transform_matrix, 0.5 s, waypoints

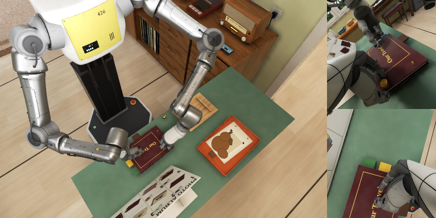R 520 -110 56, 24 67 -70, -23 -66 -71, 10, tips 16 32 134, 16 70 136, 6 47 80, -11 44 71. L 565 47 48, 0 2 -100, 6 100 2, 36, tips 14 -25 134, 26 -77 136, 7 -77 135, -11 -43 71. Base. Camera 851 -241 1108, -38 32 -87, 63 78 1
right matrix: 0.944 -0.226 0.239 0.520 -0.329 -0.664 0.672 -0.110 0.007 -0.713 -0.701 0.056; gripper: 0.010; thumb: 0.016 0.032 0.134; index: 0.016 0.070 0.136; middle: 0.006 0.047 0.080; ring: -0.011 0.044 0.071
left matrix: -0.998 0.065 -0.003 0.565 0.065 0.998 0.024 0.047 0.004 0.024 -1.000 0.048; gripper: 0.036; thumb: 0.014 -0.025 0.134; index: 0.026 -0.077 0.136; middle: 0.007 -0.077 0.135; ring: -0.011 -0.043 0.071
base: 0.000 0.000 0.000

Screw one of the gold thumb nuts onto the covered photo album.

right matrix: 0.943 -0.232 0.237 0.519 -0.332 -0.663 0.671 -0.110 0.001 -0.711 -0.703 0.049; gripper: 0.022; thumb: 0.016 0.033 0.134; index: 0.013 0.094 0.137
left matrix: -0.651 -0.759 -0.001 0.562 -0.759 0.651 0.001 0.044 0.000 0.001 -1.000 0.047; thumb: 0.014 -0.024 0.134
